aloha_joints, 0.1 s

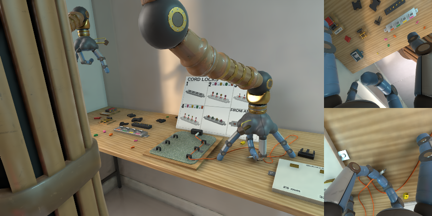R joints 24 1 12 68 0 -69 -53, 424 -485 7, 0 0 -100, 96 29 0, 0, tips 0 -9 163, 128 0 170, 0 9 163, -132 0 169. L joints 8 9 4 106 -1 -115 78, 578 341 344, 0 0 -100, 0 -100 0, 195, tips 0 110 179, 144 0 159, 0 -110 179, 26 0 114. Torso joints 725. Base. Camera -325 -431 419, 89 36 -27, 36 -93 -8
[0.141, 0.164, 0.066, 1.850, -0.011, -2.012, 1.360, 1.00, 0.000, 0.110, 0.179, 0.144, 0.000, 0.159, 0.000, -0.110, 0.179, 0.026, 0.000, 0.114, 0.411, 0.017, 0.216, 1.190, -0.001, -1.205, -0.925, 0.00, 0.000, -0.009, 0.163, 0.128, 0.000, 0.170, 0.000, 0.009, 0.163, -0.132, 0.000, 0.169, 0.725, 0.000, 0.000, 0.000]

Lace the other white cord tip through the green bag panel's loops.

[0.141, 0.163, 0.066, 1.851, -0.011, -2.013, 1.360, 1.00, 0.000, 0.110, 0.179, 0.146, 0.000, 0.158, 0.000, -0.110, 0.179, 0.026, 0.000, 0.114, 0.409, 0.007, 0.215, 1.220, -0.001, -1.223, -0.922, 0.00, 0.000, -0.005, 0.160, 0.121, 0.000, 0.175, 0.000, 0.004, 0.159, -0.130, 0.000, 0.170, 0.725, 0.000, 0.000, 0.000]
